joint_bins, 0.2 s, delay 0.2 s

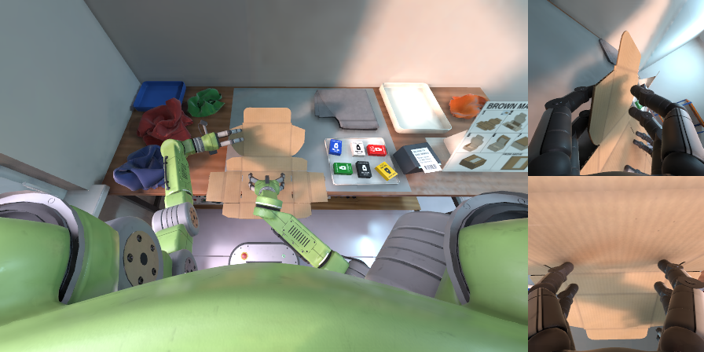R joints -48 -39 43 93 -12 -80 -14, 425 -11 28, 71 0 -70, 0 100 0, 120, tips 19 -68 146, 18 68 147, -18 68 147, -18 -68 147. L joints 19 -7 51 40 110 -99 77, 585 112 118, 42 -89 -19, -49 -40 77, 40, tips 18 28 147, 18 -28 146, -18 -28 147, -18 28 147. Torso joints 712. Base. Head 0 64. Camera 93 0 738, 44 0 -90, 0 -100 0

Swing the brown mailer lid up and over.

128 128 128 128 128 128 128 245 128 128 128 128 128 128 128 128 128 128 128 128 131 122 128 135 140 119 111 80 128 128 128 128 128 128 128 128 128 128 128 128 128 128 128 128 128 128
